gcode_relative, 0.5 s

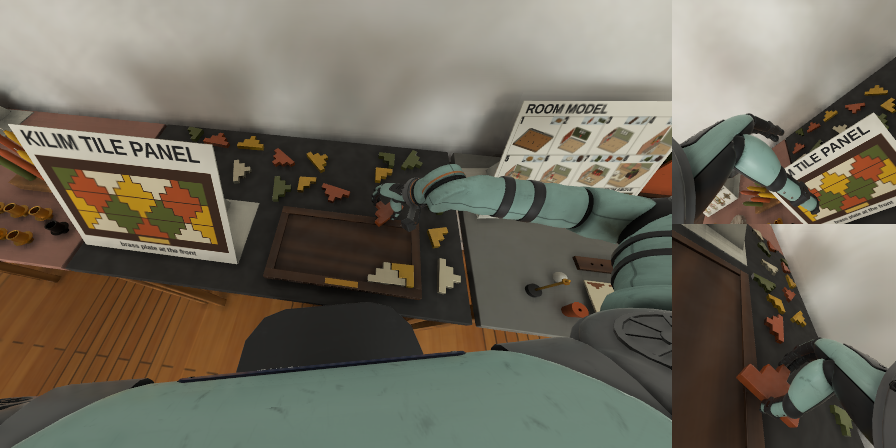R 419 -166 63, -1 -1 -100, 84 55 -1, 47, tips 13 10 105, 18 69 105, 3 70 105. L 401 366 459, 0 0 -100, -100 0 0, 81, tips 13 10 103, 18 -89 104, 3 -90 105. Base. Head -5 56. Camera 116 -6 570, 47 -5 -88, -8 -100 1

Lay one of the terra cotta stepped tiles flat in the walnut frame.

T1 G91 G1 X-45.6 Y-3.7 Z-5.7 A0.7 B-0.1 C-36.8 S31.9
T1 M100 (thumb) 0.7 0.9 0.0
